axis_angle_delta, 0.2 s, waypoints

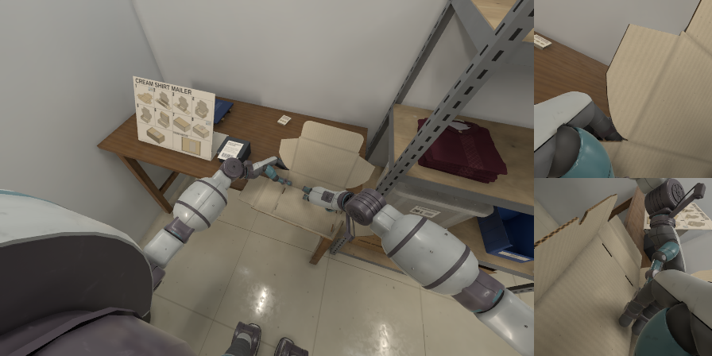R 569 -35 25, 46 -3 -89, 16 99 5, 71, tips 20 12 153, 30 103 155, 6 104 154. L 623 107 43, -8 -89 -44, -100 6 5, 18, tips 22 -40 153, 30 -81 155, 6 -76 155. Base. Camera 98 25 757, 56 20 -80, 33 -94 0

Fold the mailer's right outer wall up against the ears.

right position: 0.0 -0.2 -1.3; rotation: 0.43 0.84 -0.34 0.7; gripper: 5.5; thumb: 0.2 0.8 0.0; index: -0.1 -0.4 0.0; middle: 0.0 -0.2 0.0
left position: 0.5 0.0 -0.1; rotation: -0.12 -0.75 -0.65 1.7; gripper: 0.1; thumb: 0.1 -1.4 -0.5; index: 0.0 1.2 -0.4; middle: 0.0 0.4 -0.2
base: 0.0 0.0 0.0
